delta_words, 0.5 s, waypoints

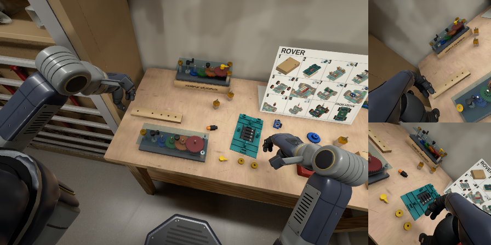R 290 542 240, 0 100 0, -5 0 100, 36, tips 15 21 124, 24 72 126, 6 72 125, -10 40 66, -21 39 59. L -183 418 369, 0 100 -1, -21 0 -98, 30, tips 16 -25 124, 23 -70 125, 6 -70 125, -10 -40 66, -22 -39 59. Base. Head 12 55. Camera 685, 0 82 57, 100 0 0

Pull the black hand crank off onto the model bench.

R right 0 tipaway 0t500499500i500500500r500500500l500500500 L right 55 down 120 near 1 tipaway 0 open 7t499505501i500497500m500497501r500500501l500500501 E500500
